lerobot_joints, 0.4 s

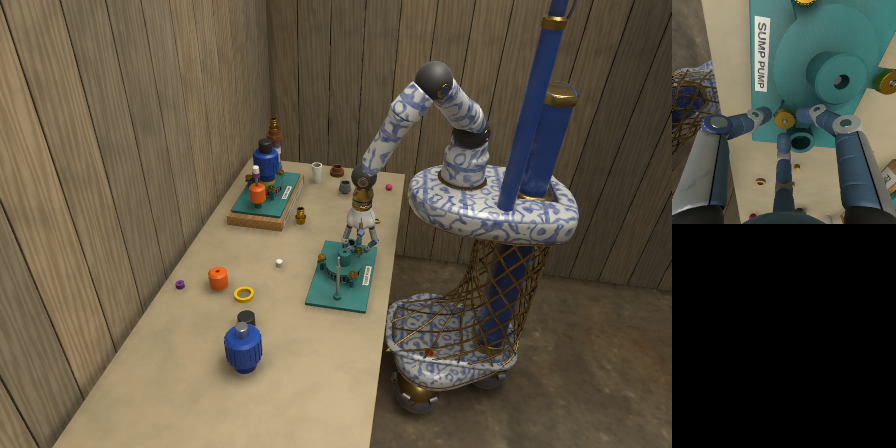R joints -58 44 -24 120 43 24 24, 370 234 79, 0 0 -100, 91 -42 0, 33, tips 0 -24 146, 21 12 146, -21 12 147. Torso joints 594. Base. Camera 293 1491 1042, 10 -81 -57, -99 -14 3
{"j1.pos": -57.8, "j2.pos": 44.0, "j3.pos": -24.1, "j4.pos": 120.2, "j5.pos": 43.0, "j6.pos": 24.3, "j7.pos": 24.5, "grip.pos": 23, "thumb_x.pos": 0.0, "thumb_y.pos": -24.4, "thumb_z.pos": 146.1, "index_x.pos": 21.0, "index_y.pos": 12.0, "index_z.pos": 146.1, "middle_x.pos": -21.1, "middle_y.pos": 12.1, "middle_z.pos": 147.0, "t1.pos": 593.9, "forward.pos": 0.0, "left.pos": 0.0, "turn_left.pos": 0.0}

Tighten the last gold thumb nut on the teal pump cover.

{"j1.pos": -48.6, "j2.pos": 42.4, "j3.pos": -13.3, "j4.pos": 119.7, "j5.pos": 25.4, "j6.pos": 20.8, "j7.pos": -8.9, "grip.pos": 23, "thumb_x.pos": 0.0, "thumb_y.pos": -24.4, "thumb_z.pos": 146.1, "index_x.pos": 21.1, "index_y.pos": 12.1, "index_z.pos": 146.1, "middle_x.pos": -21.0, "middle_y.pos": 12.0, "middle_z.pos": 147.0, "t1.pos": 593.8, "forward.pos": 0.0, "left.pos": 0.0, "turn_left.pos": 0.0}
